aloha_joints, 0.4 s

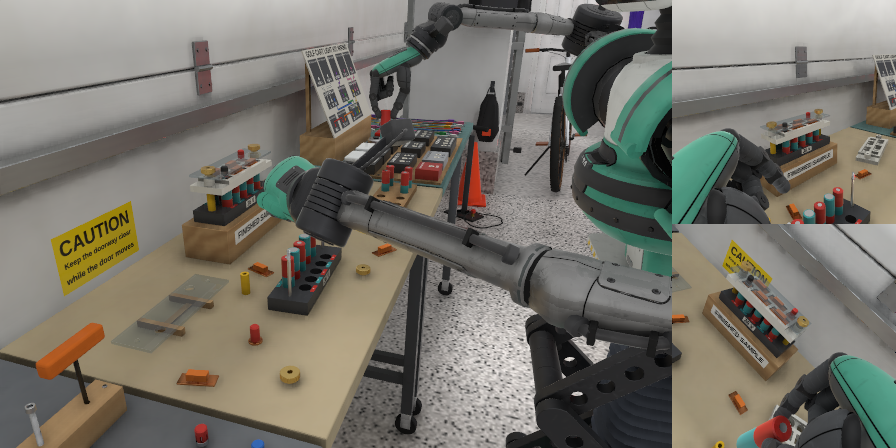R joints 14 105 5 118 104 -54 17, 462 -308 1101, 2 10 -99, 97 26 5, 5, tips 17 34 124, 17 63 125, 7 45 62, -10 43 56, -22 42 51. L joints 61 82 -59 117 140 -29 -22, 471 158 1057, 0 -73 -69, -82 39 -42, 20, tips 15 -22 124, 15 -72 125, 6 -43 74, -10 -40 66, -22 -39 60. Torso joints 257. Base. Camera 278 766 1298, 24 -89 -38, -96 -27 0
[1.067, 1.428, -1.033, 2.040, 2.440, -0.507, -0.378, 0.21, 0.015, -0.022, 0.124, 0.015, -0.072, 0.125, 0.006, -0.043, 0.074, -0.010, -0.040, 0.066, -0.022, -0.039, 0.060, 0.237, 1.835, 0.090, 2.066, 1.809, -0.942, 0.300, 0.05, 0.017, 0.034, 0.124, 0.017, 0.063, 0.125, 0.007, 0.045, 0.062, -0.010, 0.043, 0.056, -0.022, 0.042, 0.051, 0.257, 0.000, 0.000, 0.000]

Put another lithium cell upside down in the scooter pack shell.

[0.758, 1.260, -0.808, 2.017, 2.837, -0.398, -0.722, 0.21, 0.015, -0.022, 0.124, 0.015, -0.071, 0.125, 0.006, -0.043, 0.074, -0.010, -0.040, 0.066, -0.021, -0.039, 0.059, 0.288, 1.629, 0.026, 2.086, 1.889, -0.826, 0.278, 0.00, 0.020, 0.060, 0.113, 0.020, 0.035, 0.113, 0.007, 0.044, 0.063, -0.010, 0.043, 0.056, -0.021, 0.042, 0.051, 0.257, 0.000, 0.000, 0.000]
